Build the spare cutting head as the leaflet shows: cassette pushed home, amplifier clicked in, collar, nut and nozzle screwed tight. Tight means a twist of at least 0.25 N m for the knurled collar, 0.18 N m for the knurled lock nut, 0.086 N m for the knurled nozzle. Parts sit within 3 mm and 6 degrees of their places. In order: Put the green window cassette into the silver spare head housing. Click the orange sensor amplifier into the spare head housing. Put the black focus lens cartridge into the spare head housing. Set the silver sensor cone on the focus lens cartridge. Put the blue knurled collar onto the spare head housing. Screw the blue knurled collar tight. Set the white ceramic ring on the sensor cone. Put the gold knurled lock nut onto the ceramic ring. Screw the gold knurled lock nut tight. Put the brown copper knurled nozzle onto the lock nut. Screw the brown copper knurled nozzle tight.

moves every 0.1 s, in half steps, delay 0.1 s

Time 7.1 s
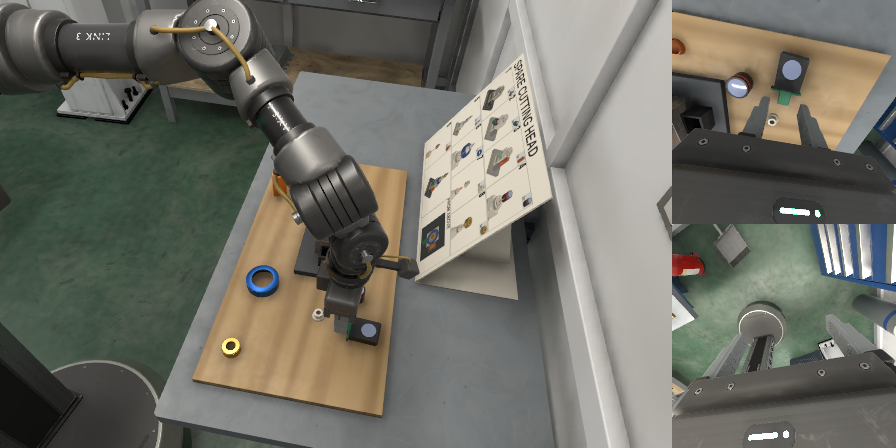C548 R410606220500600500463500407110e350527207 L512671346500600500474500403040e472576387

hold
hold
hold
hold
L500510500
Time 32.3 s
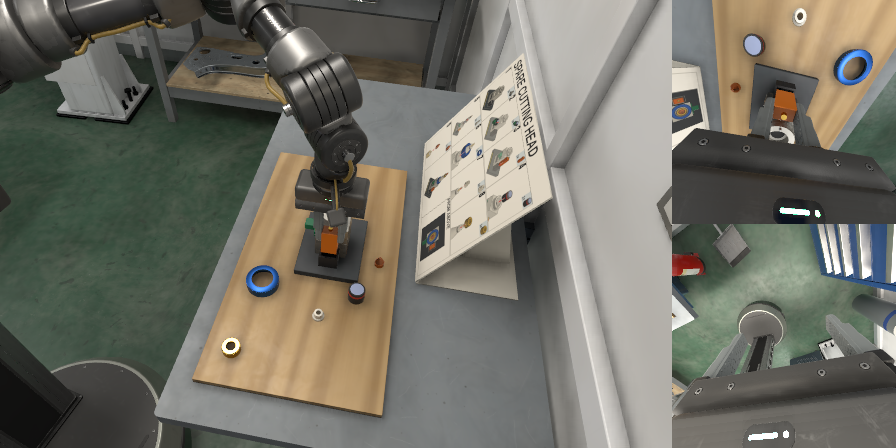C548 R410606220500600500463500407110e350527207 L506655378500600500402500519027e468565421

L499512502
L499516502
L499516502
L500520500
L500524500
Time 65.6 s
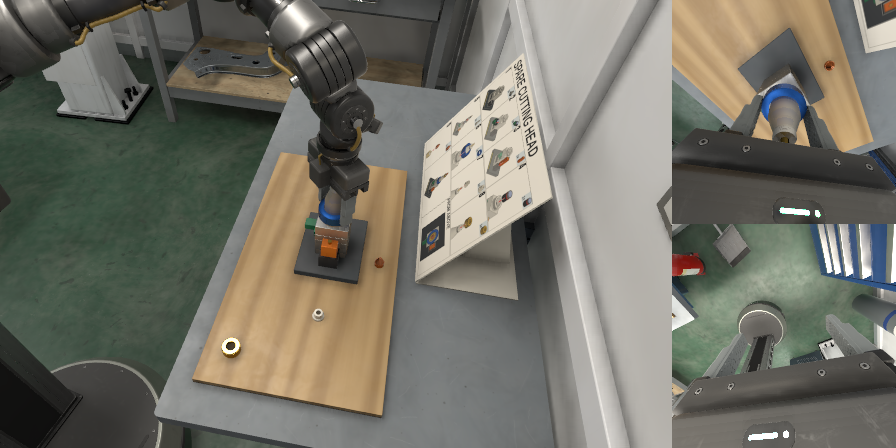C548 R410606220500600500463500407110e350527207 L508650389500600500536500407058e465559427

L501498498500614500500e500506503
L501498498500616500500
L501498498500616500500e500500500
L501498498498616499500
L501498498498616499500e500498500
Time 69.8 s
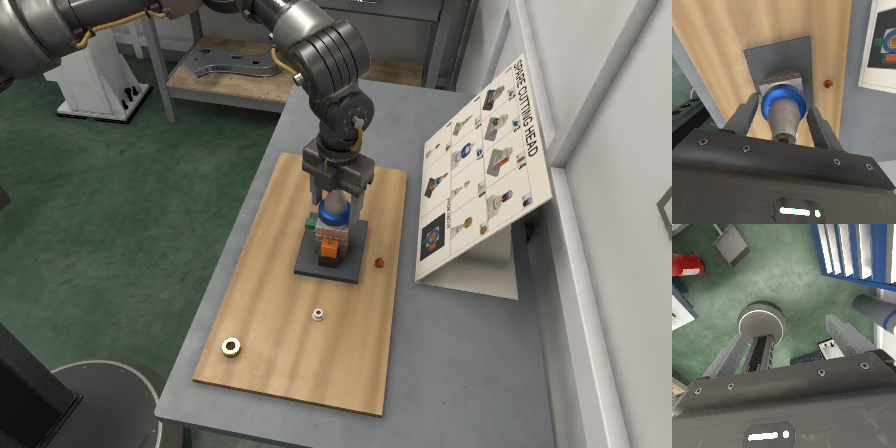C548 R410606220500600500463500407110e350527207 L509650389500600500592500460068e465564429

L498500499500384500500e500498497
L499500502500384500500e499498502
L500498500500386500500
L500498500500386500500e500498500
L500502500499386502500e500500500
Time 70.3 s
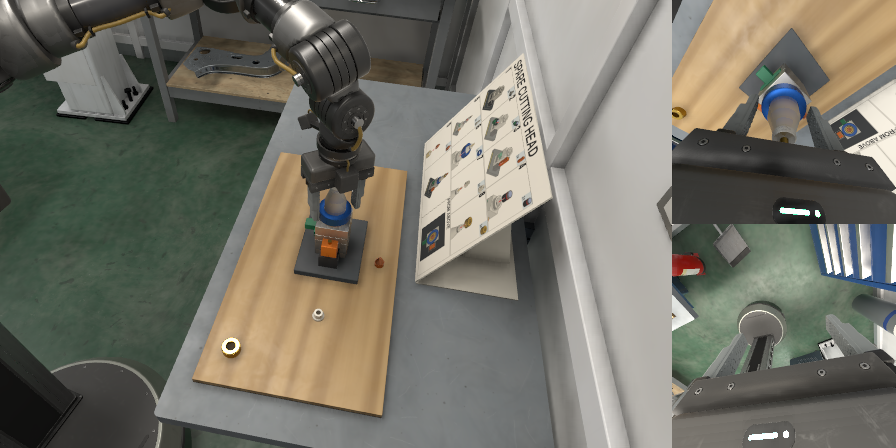C548 R410606220500600500463500407110e350527207 L509650389500600500583500556068e466564429

L500500500499384502500e498494499
L500500500500394500500e498496499
L500498500500412500500
L497500500500442500500
L499500502500472500500
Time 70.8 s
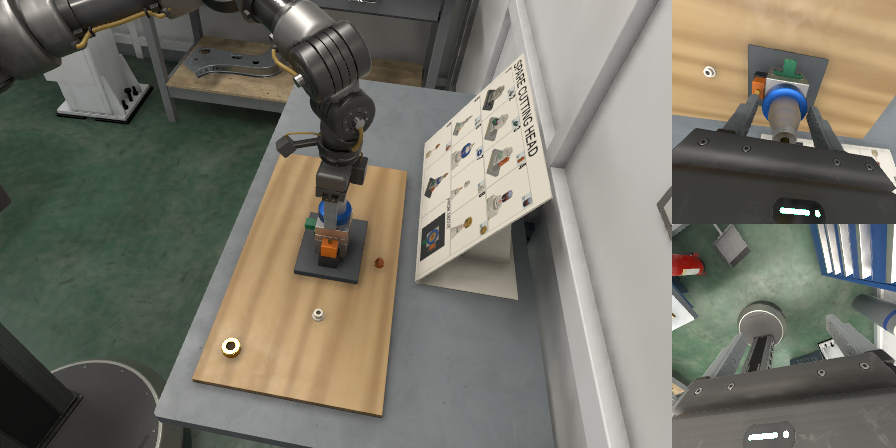C548 R410606220500600500463500407110e350527207 L508650389500600500516500599068e465564429

hold
hold
L498500499500500500485
hold
L500500500
hold
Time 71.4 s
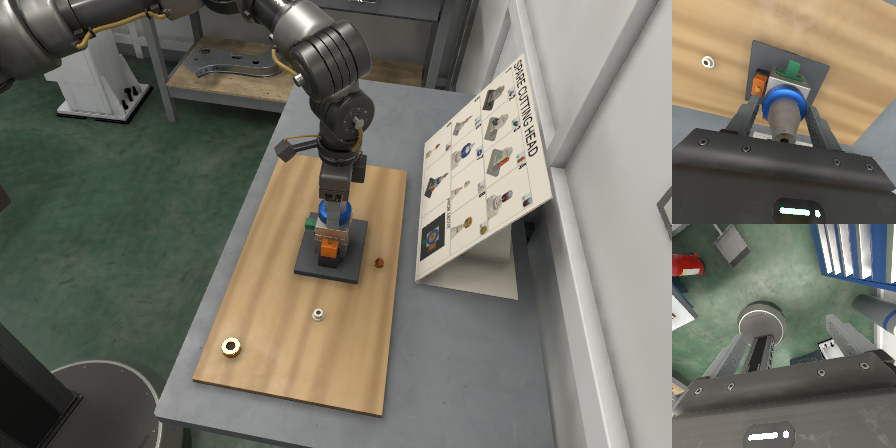C548 R410606220500600500463500407110e350527207 L508650389500600500512500599058e466565429

hold
hold
L500500500500510500500
L500500500500526500500
L500500500500552500500
L500500500500584500500e498482493
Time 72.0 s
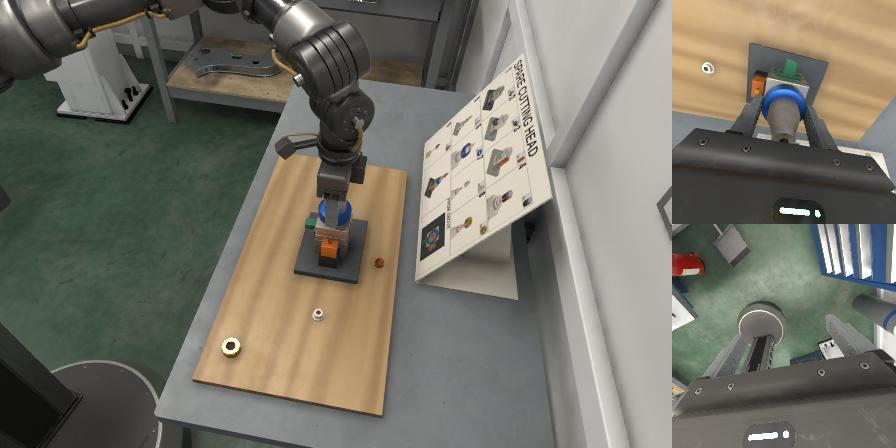C548 R410606220500600500463500407110e350527207 L508650389500600500530500595058e465564429

L501500498500606500500
L501500498500614500500
L501500498500616500500
L500500500500616500500
L500498500500614500500
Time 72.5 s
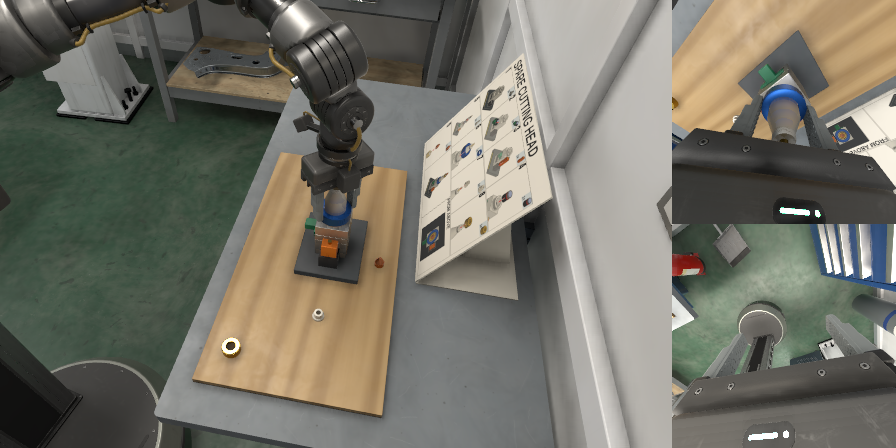C548 R410606220500600500463500407110e350527207 L508650389500600500595500530058e465560427

L500498500500616500500e499498502
L500498500500616500500
L500498500500616500500
L500498500500616500500e501502498
L500498500500616500500
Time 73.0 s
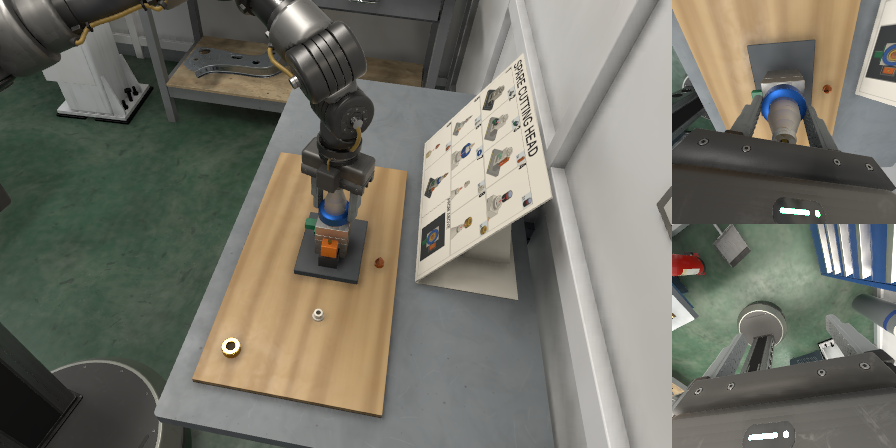C548 R410606220500600500463500407110e350527207 L508650389500600500577500436058e465559427

L500498500500614500500e502506501
L500498500500614500500
L500498500500616500500e501500498
L500498500501614498500e500500500
L500498500501616498500
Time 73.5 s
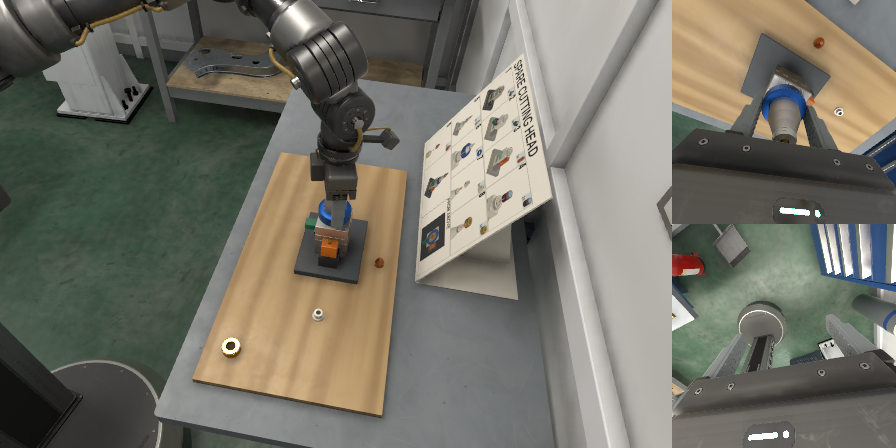C548 R410606220500600500463500407110e350527207 L508651389500600500488500401058e465560427

L500498500500616500500e499500502
L500498500500616500500
L500498500500614500500e500504503
L500498500500616500500
L500498500500616500500e500504503
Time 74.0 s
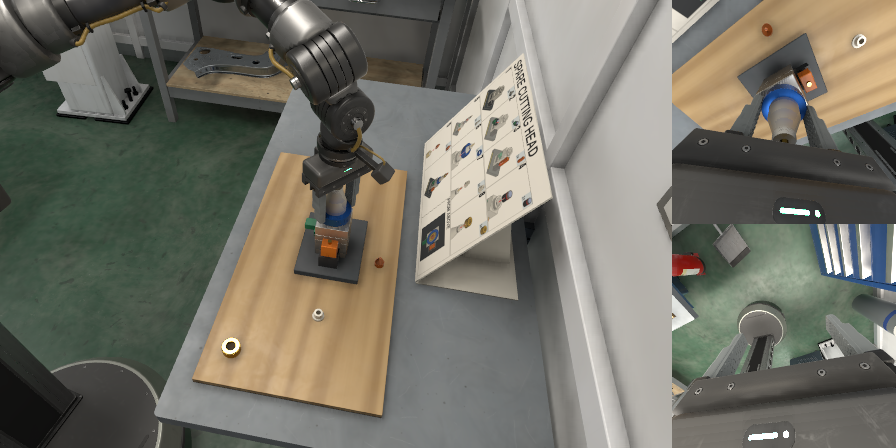C548 R410606220500600500463500407110e350527207 L508651389500600500410500457058e465560427

L500498500500616500500
L500498500500614500500e499498502
L500498500500604500500e500502503
L500498500500588500500
L500498500500560500500
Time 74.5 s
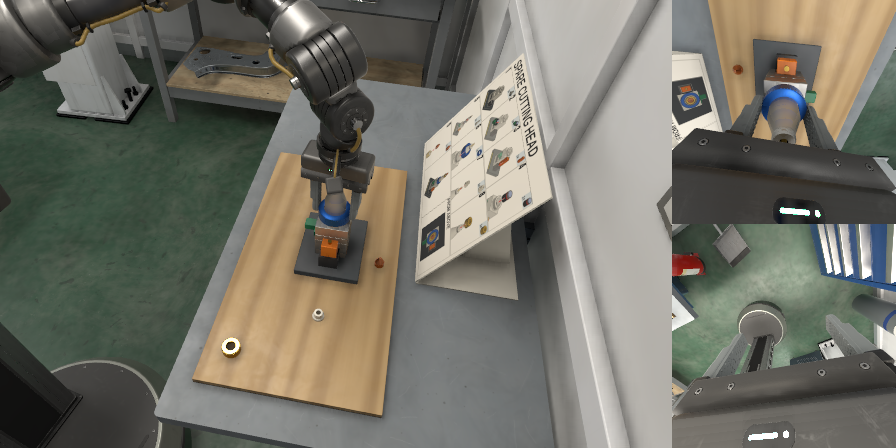C548 R410606220500600500463500407110e350527207 L508651389500600500411500546058e465560427

L500498500500528500500
L500498500500508500500
hold
hold
L500498500500500500511
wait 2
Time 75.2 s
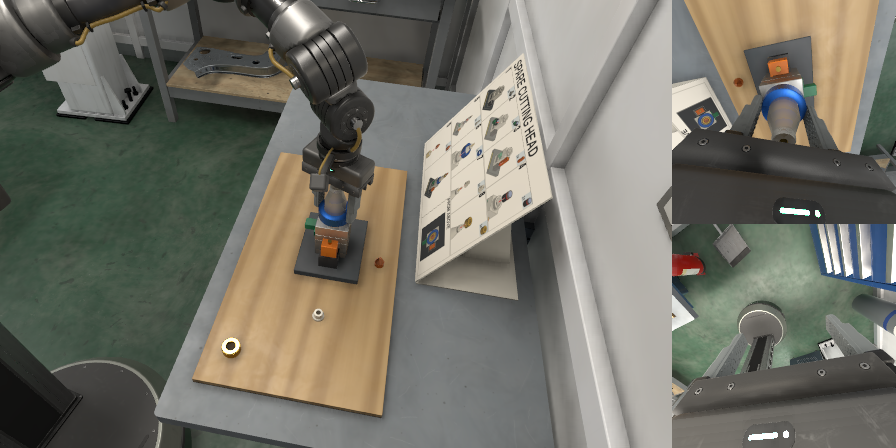C548 R410606220500600500463500407110e350527207 L508651389500600500418500557060e465560427

L500498500
L500500500500492500500
L500502500500476500500
L500502500500448500500
L500502500500416500500
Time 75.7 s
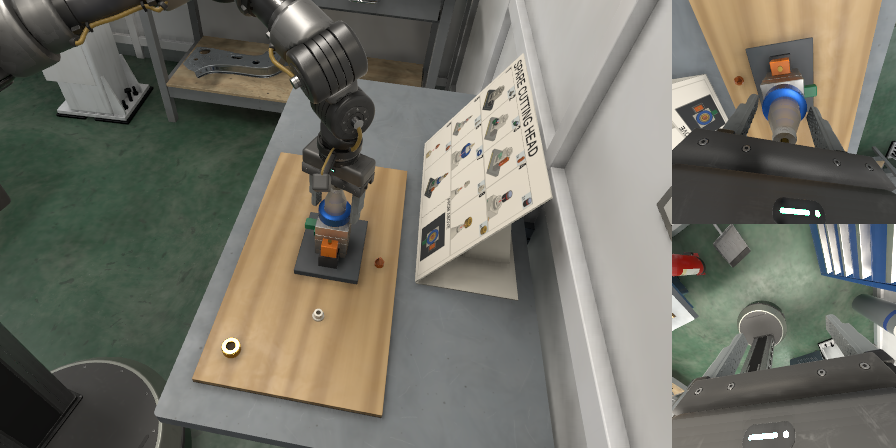C548 R410606220500600500463500407110e350527207 L509651389500600500412500547069e465560427

L499500502500392500500
L499500502500386500500
L500500500500386500500
L500502500500386500500e502508501
L500500500500386500500e498496499
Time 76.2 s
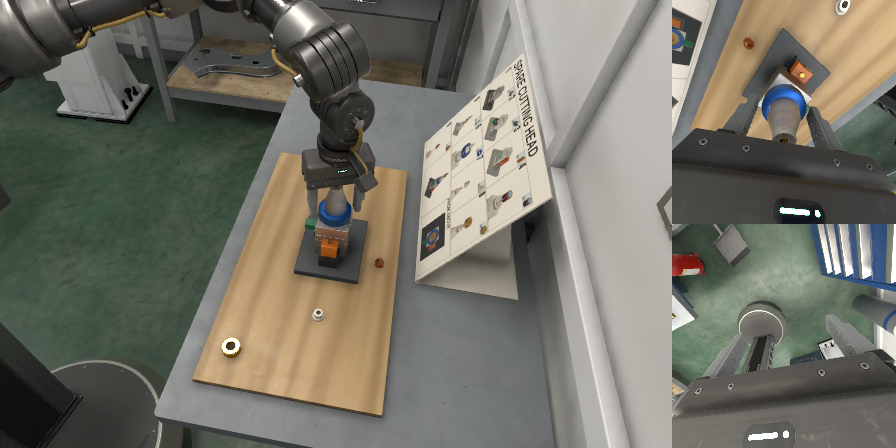C548 R410606220500600500463500407110e350527207 L509651389500600500409500458069e466565429

L498498499500384500500
L498498499500384500500e499498502
L499500502500386500500
L499500502500386500500e500498500
L500500500500384500500e498494499
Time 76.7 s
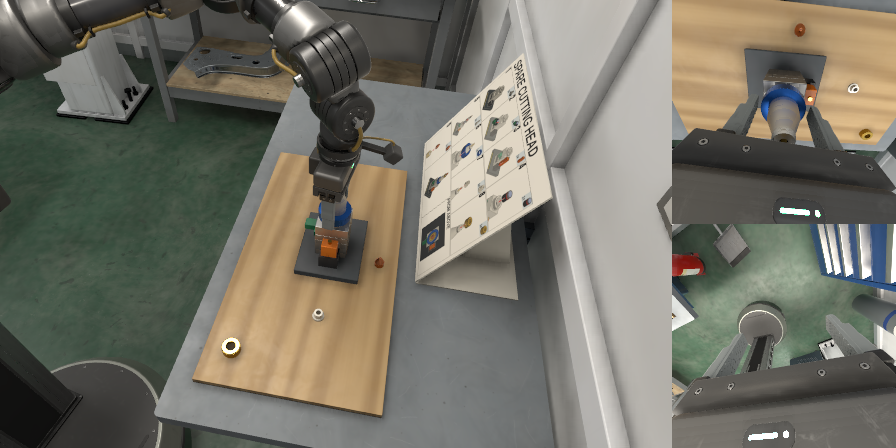C548 R410606220500600500463500407110e350527207 L508651389500600500486500401069e466565429

L500500500500386500500
L500500500500384500500e501502498
L500500500500384500500e500500500
L500498500500386500500
L500500500500386500500e499498502
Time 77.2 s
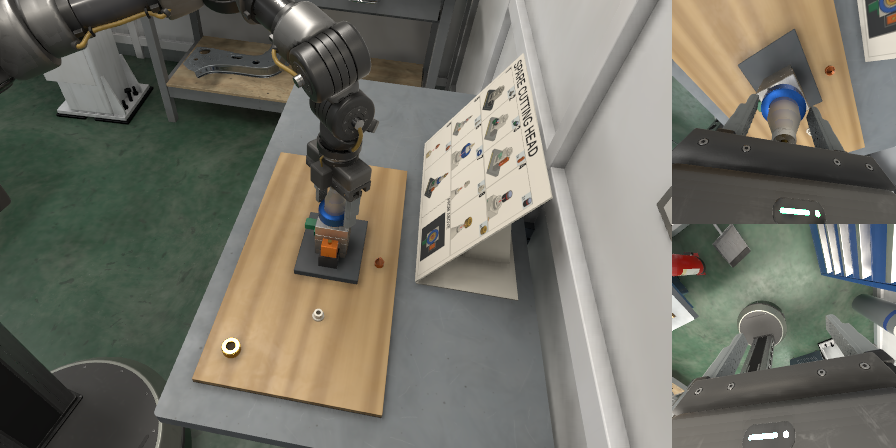C548 R410606220500600500463500407110e350527207 L508651389500600500576500435069e466565429

L500500500500386500500
L498500499500384500500e500494497
L499500502500384500500
L500500500500386500500e500500500
L500500500499384502500e500496497
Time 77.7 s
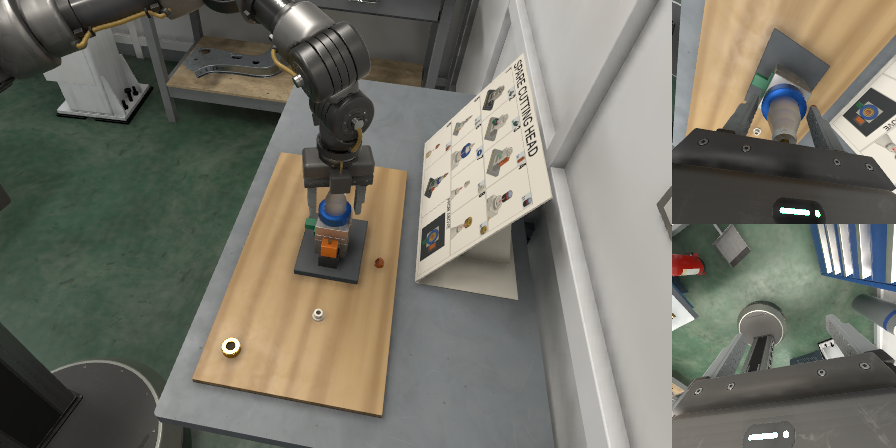C548 R410606220500600500463500407110e350527207 L508651389500600500596500529069e466565429

L500500500500384500500
L499498502500384500500e498494499
L499500502500396500500
L500498500500414500500
L500500500500440500500e500506503
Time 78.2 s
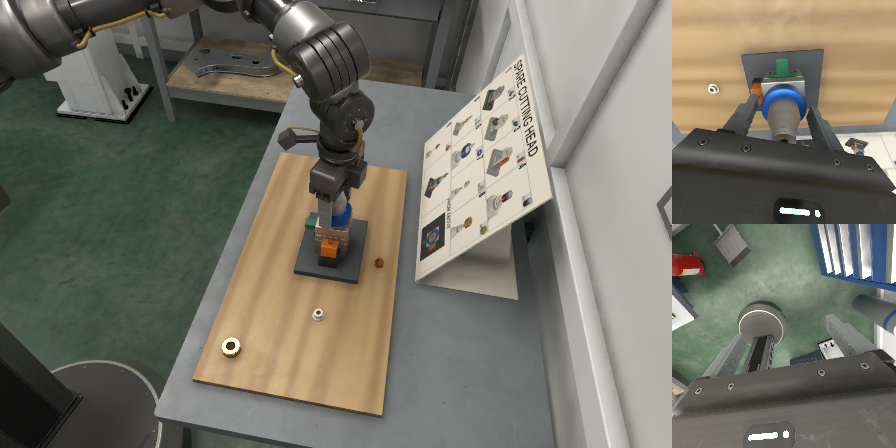C548 R410606220500600500463500407110e350527207 L508651389500600500532500595069e466565429

hold
L498500499500492500500
hold
L500500500500500500485
hold
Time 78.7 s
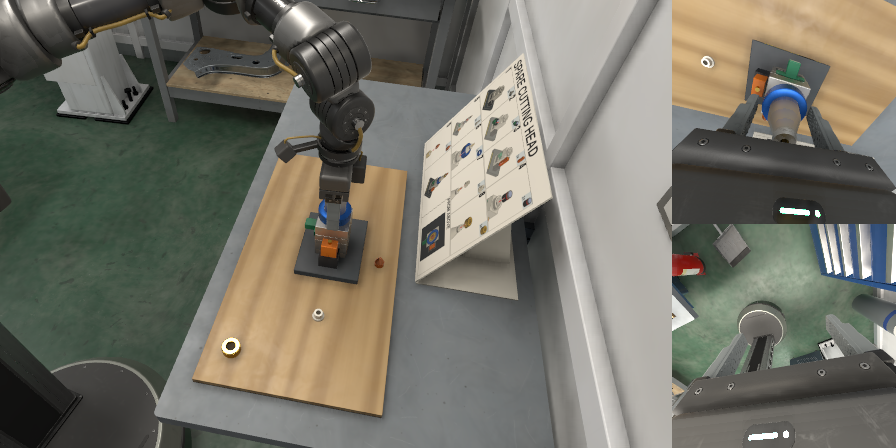C548 R410606220500600500463500407110e350527207 L508651389500600500513500599069e466565429

hold
hold
hold
hold
L500500500500510500500
L500500500500526500500
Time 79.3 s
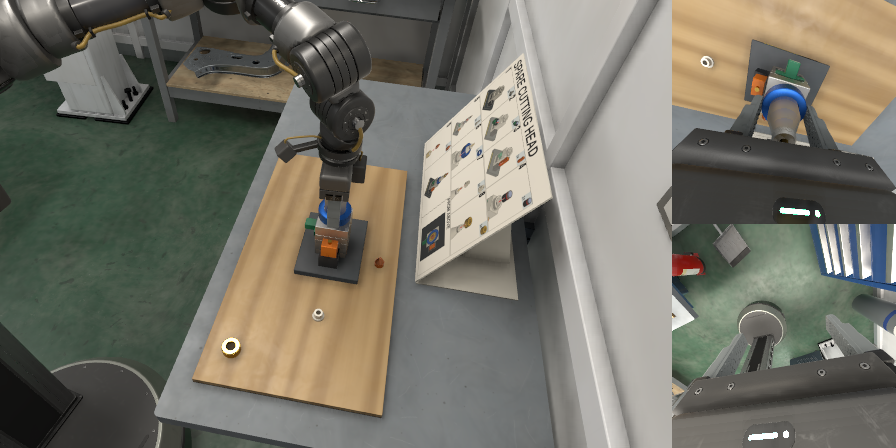C548 R410606220500600500463500407110e350527207 L508651389500600500515500599058e466565429

L500500500500552500500
L500500500500582500500e497484497
L500500500500606500500
L500500500500614500500
L500500500500614500500
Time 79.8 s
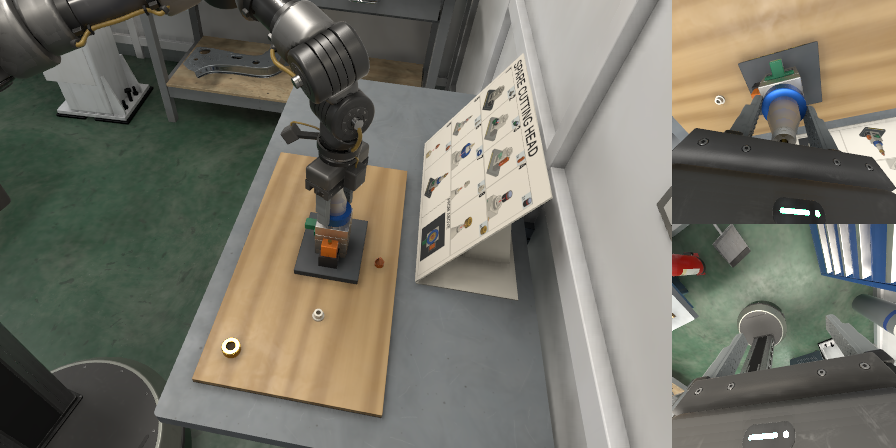C548 R410606220500600500463500407110e350527207 L508651389500600500576500565058e465562428

L500500500500616500500
L500500500500616500500
L500500500500614500500
L500500500500614500500e500502500
L500500500500616500500
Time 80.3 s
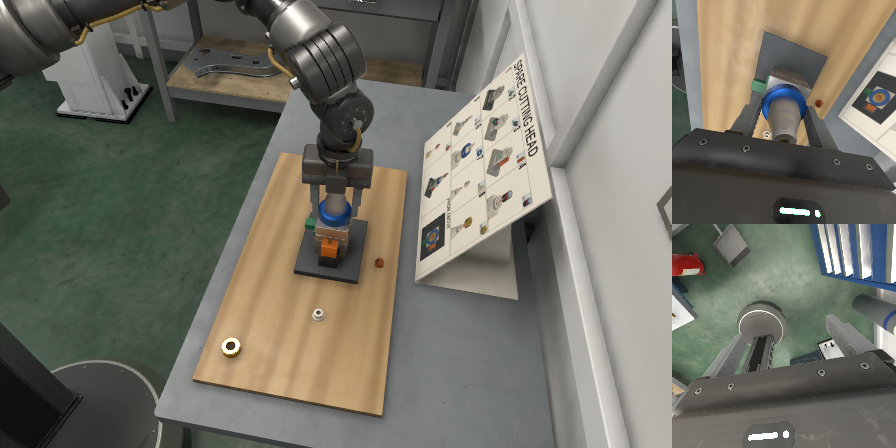C548 R410606220500600500463500407110e350527207 L508651389500600500596500471058e465560427

L500498500500616500500e502506501
L500498500500614500500
L500498500500616500500e502504501
L500498500501616498500
L500498500501616498500e500500500
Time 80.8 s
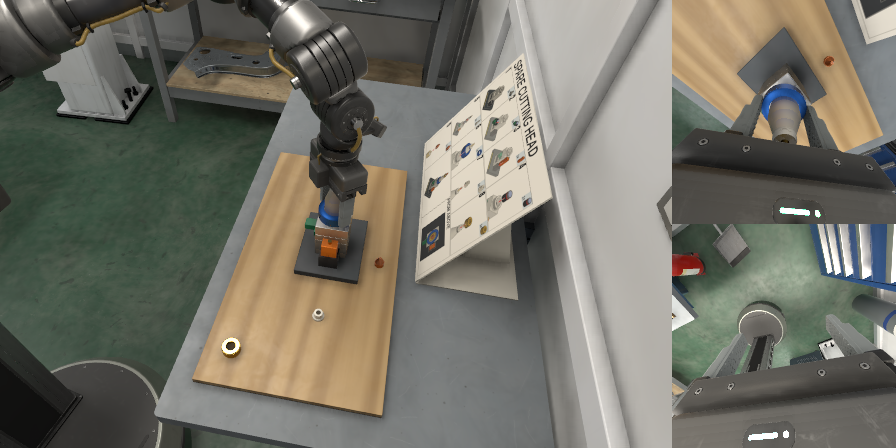C548 R410606220500600500463500407110e350527207 L508651389500600500528500404058e465560427

L500498500500616500500
L500498500500614500500e500498497
L501498498500616500500e502506501
L501498498500616500500
L501498498500614500500e500500500
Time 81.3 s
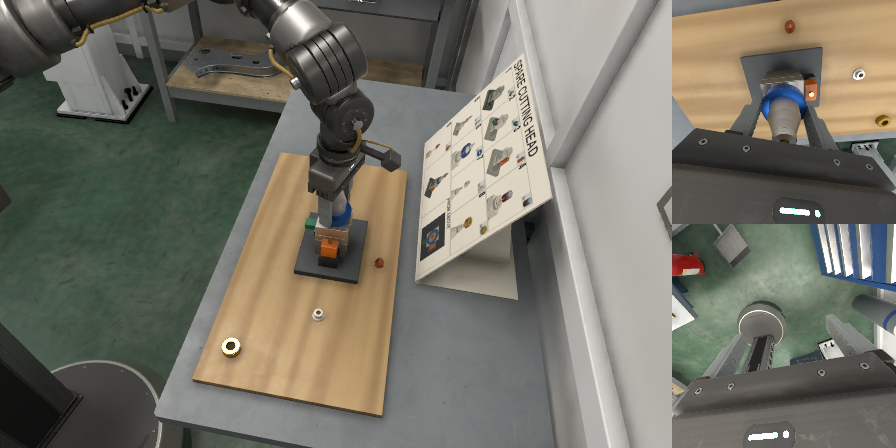C548 R410606220500600500463500407110e350527207 L508651389500600500434500425058e465560427

L500498500500614500500
L500498500500616500500e499498502
L500498500500616500500e500502503
L500498500500616500500
L500498500500606500500e500502500
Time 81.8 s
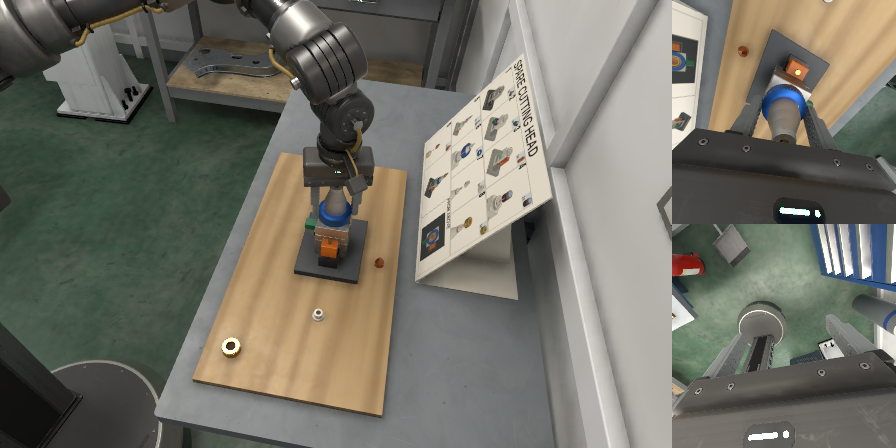C548 R410606220500600500463500407110e350527207 L508651389499600499401500515059e465560427

L500498503501588498500
L500498500499562502500
L500500500500532500505
hold
hold
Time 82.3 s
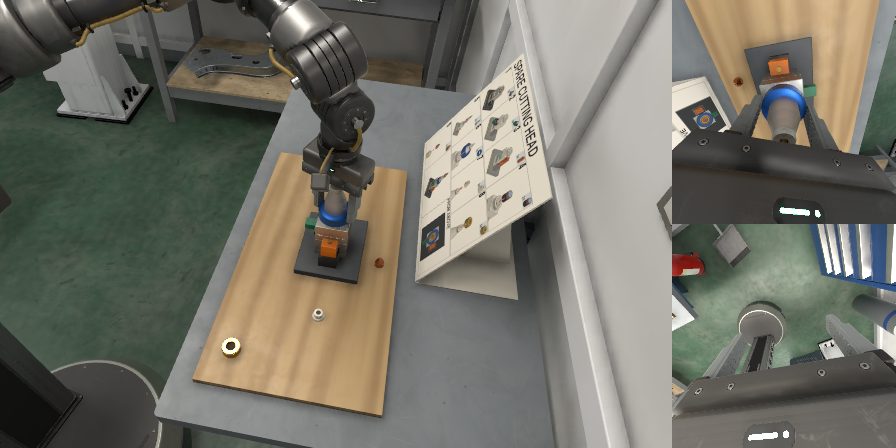C548 R410606220500600500463500407110e350527207 L508651389500600500417500556058e465560427

L501500498500502500500
hold
hold
L500500500500500500510
hold
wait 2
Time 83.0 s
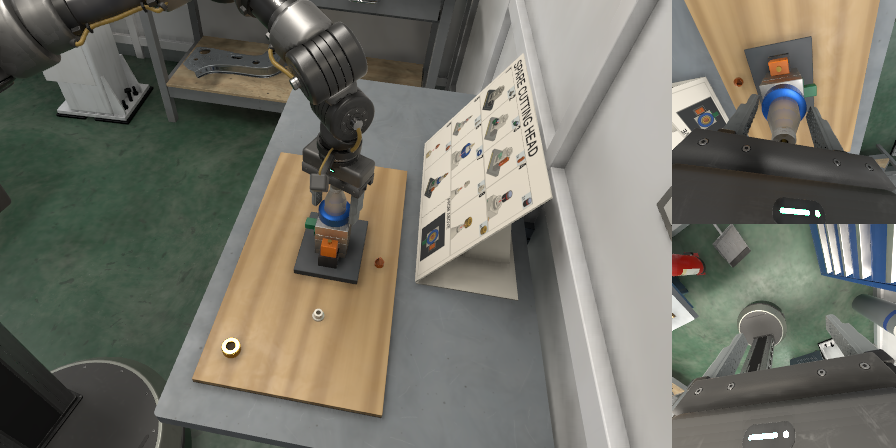C548 R410606220500600500463500407110e350528207 L509651389500600500417500556068e465560427

L498496499
L498478499
L500454497
L499430489
L494418476500498500500
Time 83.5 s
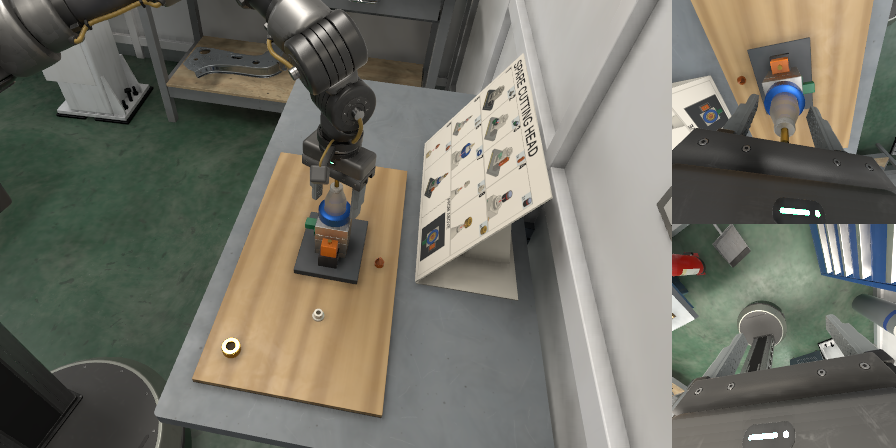C548 R410606220500600500463500407110e350528207 L508643388500600500418500557068e463556427

L490432457500496500500
L488464438500492500500
L486506419500492500500
L486538410502490501472
L486562410500490503500
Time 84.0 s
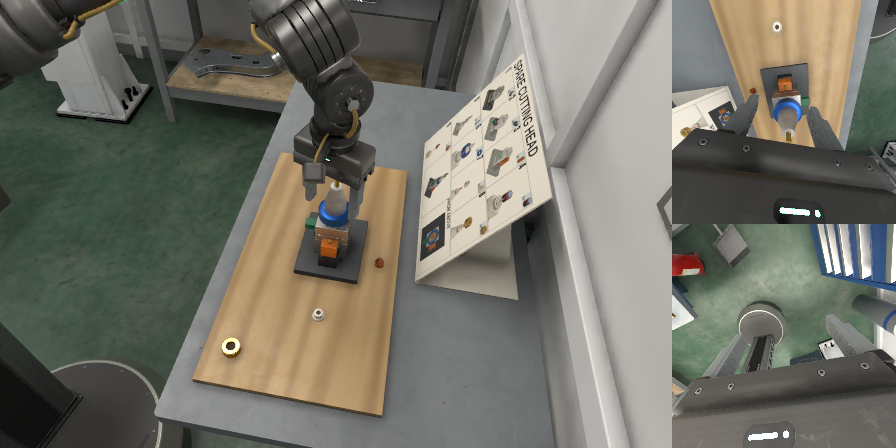C548 R410606220500600500463500407110e350527207 L505637372500600500414500551068e465552416

L486578416499490502500
L486588429498492499500
L487594436498494499500
L491598450498496499500
L493598462500496500500
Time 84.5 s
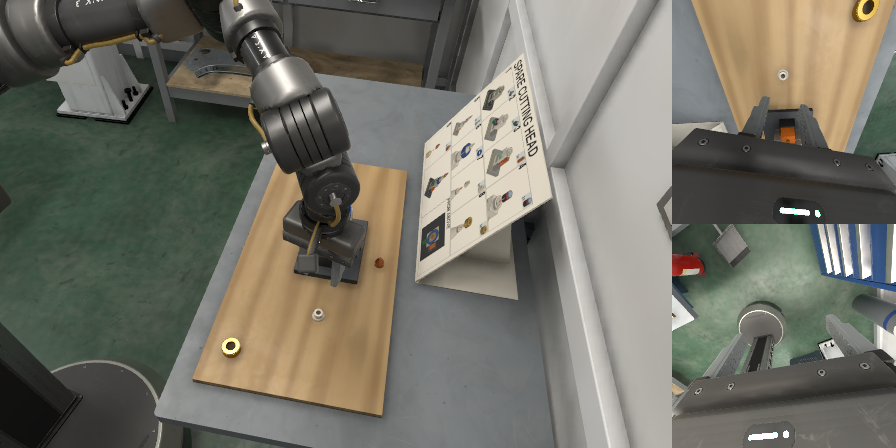C548 R410606220500600500463500407110e350527207 L502659354500600500411500546040e471566401

L497582479
L498558490
L500528500498500499500
L499510502
hold
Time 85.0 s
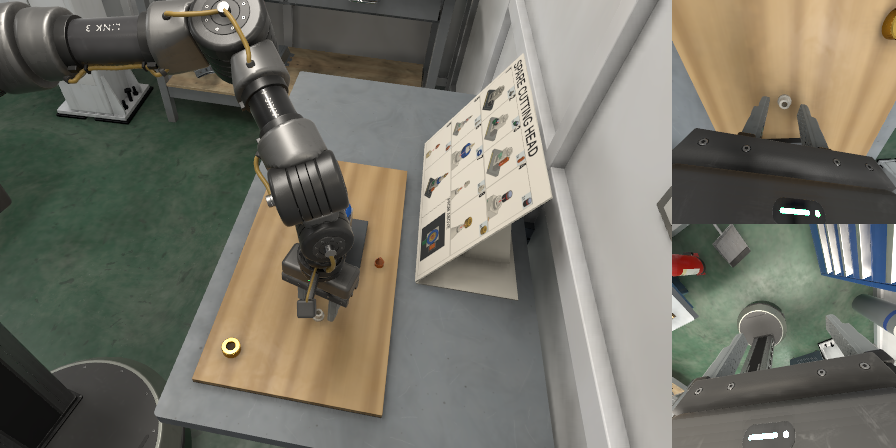C548 R410606220500600500463500407110e350527207 L502672351500600500410500545040e472575398

hold
hold
L500506500
L499514502
L499520502
L500518500
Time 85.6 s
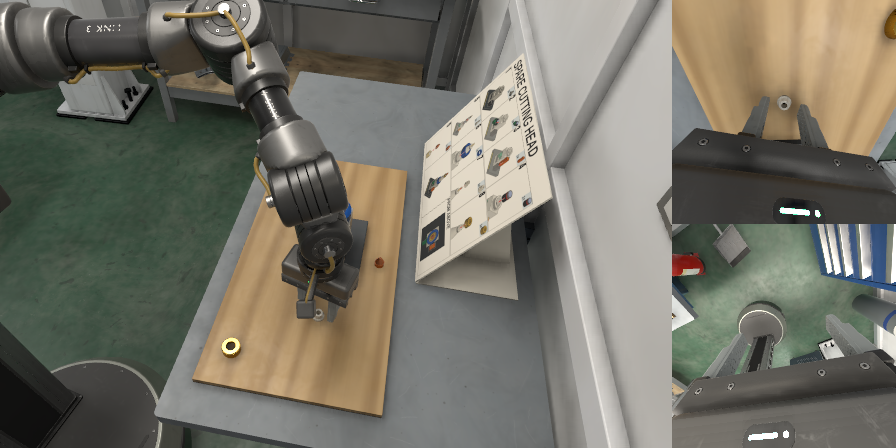C548 R410606220500600500463500407110e350528207 L502674351500600500411500545040e473577398

L500512500
hold
hold
L500498500500500500470
hold
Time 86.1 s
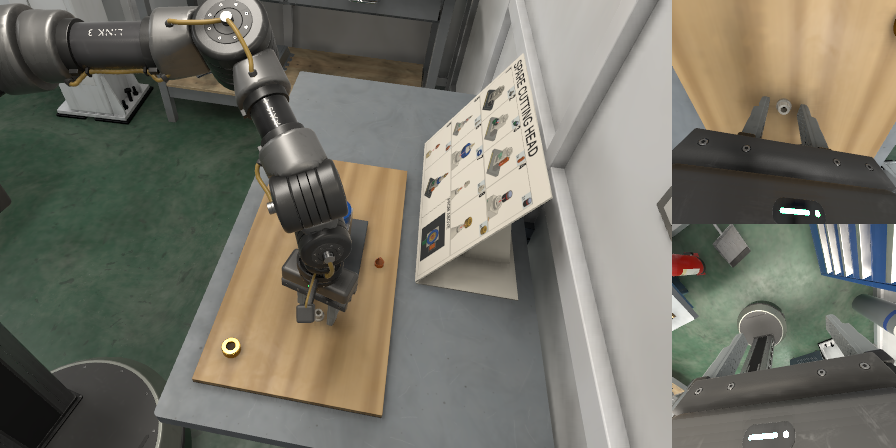C548 R410606220500600500463500407110e350527207 L502676351500600500411500545040e473578397

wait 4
L500500500500500500495
hold
hold
L500482503
L500460506
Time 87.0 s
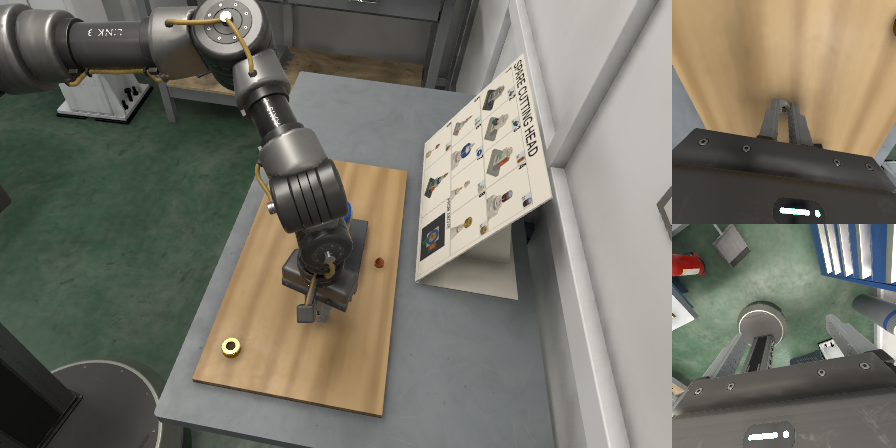C548 R410606220500600500463500407110e350528207 L502676351500600500411500545014e473577398

L502430515
L502414528500498500500
L507404541
L508406552500498500500e483434544
L509412559500498500500
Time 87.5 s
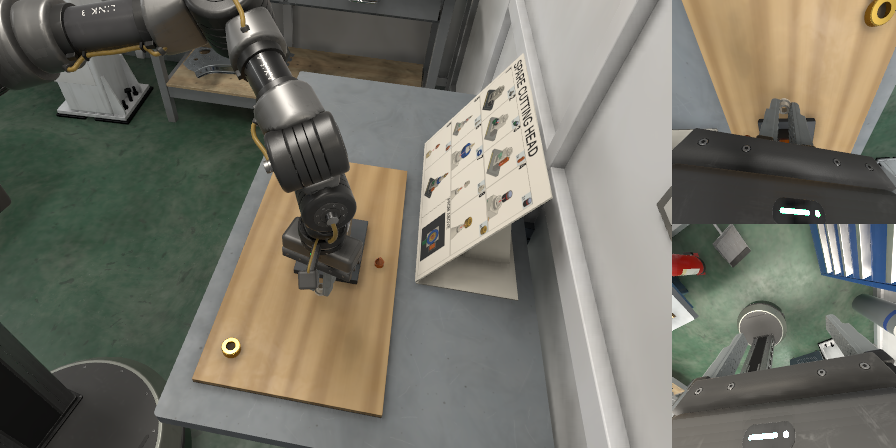C548 R410606220500600500463500407110e350527207 L503656358500600500410500544014e470563407

L511416563
L511420569502496501500
L513422573
L513426576502496501500
L513430576e468450539
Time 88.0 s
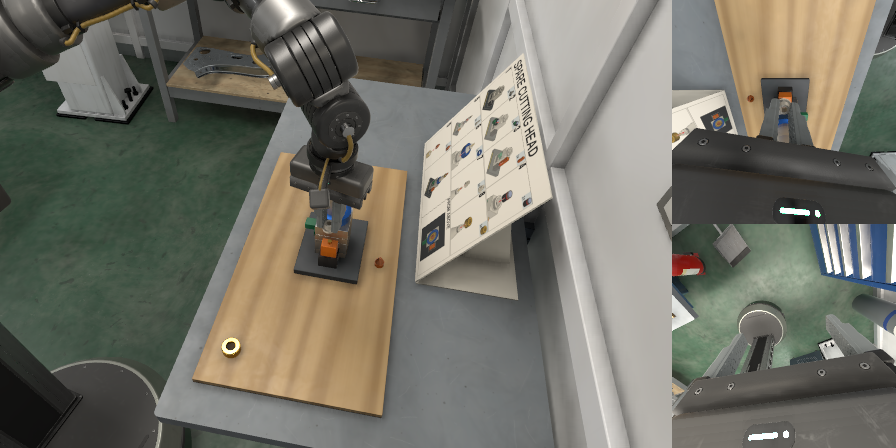C548 R410606220500600500463500407110e350527207 L506636375500600500409500542014e464551420

L513444570500496500500e471454530
L509460559
L505486539
L504504520
L503510505
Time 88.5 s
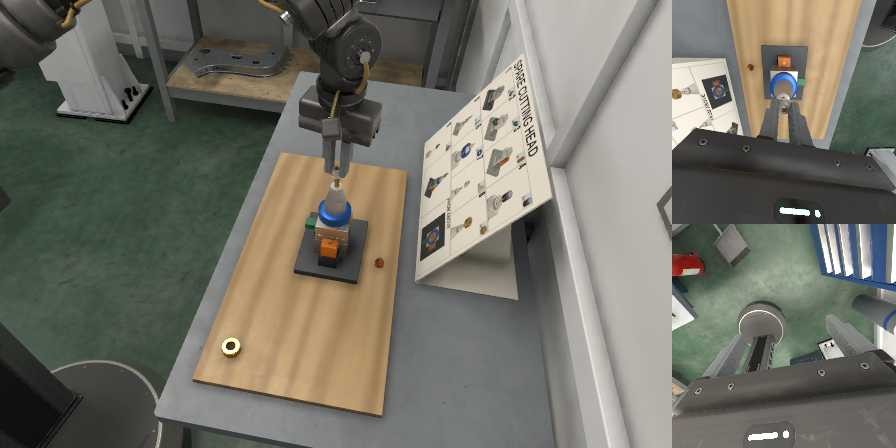C548 R410606220500600500463500407110e350527207 L508626389500600499408500540014e459545426

hold
hold
hold
hold
L500506500
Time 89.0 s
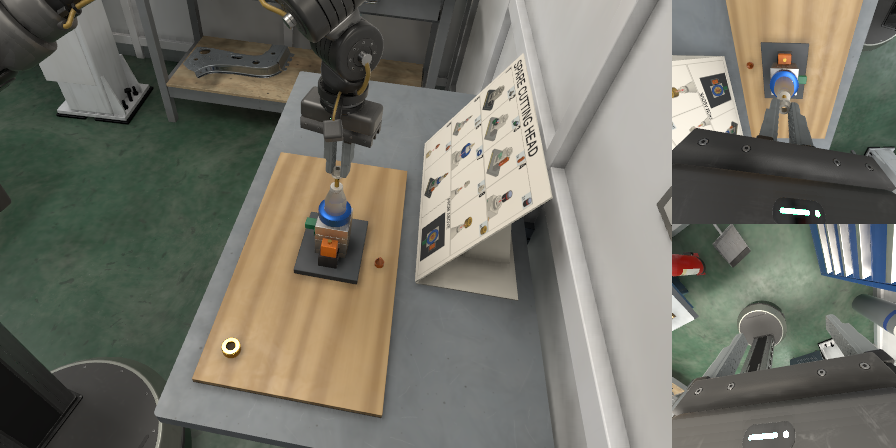C548 R410606220500600500463500407110e350527207 L508627389500600500408500540014e460546426

L500510500
L499514502
L499514502
L497520500
L498524499
